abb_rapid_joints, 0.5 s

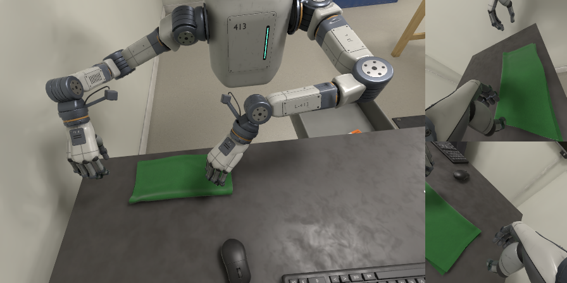R joints -19 62 41 102 75 -80 -14, 366 -454 262, -5 -1 -100, 99 13 -6, 36, tips 15 21 124, 21 72 125, 4 72 125, -12 73 122, -27 75 109. L joints 80 14 -95 101 58 -53 37, 393 -122 210, 0 0 -100, -52 85 0, 36, tips 15 -22 124, 21 -73 126, 4 -72 125, -13 -73 121, -28 -75 109. Torso joints 485. Camera 736 -127 790, -62 -2 -79, 7 99 -8
T_ROB_R: MoveAbsJ [-19.0,62.2,41.3,101.8,74.6,-80.2,-14.2], vmax, fine, tool0;
T_ROB_R: g_MoveTo 36.1;
T_ROB_R: Set_thumb [15.0,21.2,124.3];
T_ROB_R: Set_index [20.8,72.2,125.4];
T_ROB_R: Set_middle [4.2,72.5,125.0];
T_ROB_R: Set_ring [-12.3,72.6,121.6];
T_ROB_R: Set_little [-27.5,74.9,109.1];
T_ROB_L: MoveAbsJ [80.1,14.4,-94.9,101.3,57.9,-53.4,37.1], vmax, fine, tool0;
T_ROB_L: g_MoveTo 36.0;
T_ROB_L: Set_thumb [15.4,-21.6,124.2];
T_ROB_L: Set_index [20.9,-72.6,125.6];
T_ROB_L: Set_middle [4.3,-72.5,125.1];
T_ROB_L: Set_ring [-12.6,-72.7,121.5];
T_ROB_L: Set_little [-27.7,-75.0,109.0];
Set_torso [485.3];

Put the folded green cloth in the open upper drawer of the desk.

T_ROB_R: MoveAbsJ [-22.0,58.2,54.4,100.8,75.3,-87.2,-20.3], vmax, fine, tool0;
T_ROB_R: g_MoveTo 36.4;
T_ROB_R: Set_thumb [14.9,21.3,124.3];
T_ROB_R: Set_index [20.9,72.9,125.4];
T_ROB_R: Set_middle [4.2,72.3,125.0];
T_ROB_R: Set_ring [-12.2,72.6,121.6];
T_ROB_R: Set_little [-27.4,74.9,109.1];
T_ROB_L: MoveAbsJ [81.3,15.8,-96.1,99.2,75.3,-46.3,8.2], vmax, fine, tool0;
T_ROB_L: g_MoveTo 36.4;
T_ROB_L: Set_thumb [15.4,-21.5,124.2];
T_ROB_L: Set_index [20.9,-72.5,125.7];
T_ROB_L: Set_middle [4.3,-72.4,125.0];
T_ROB_L: Set_ring [-12.5,-73.1,121.1];
T_ROB_L: Set_little [-27.6,-75.0,109.0];
Set_torso [487.3];
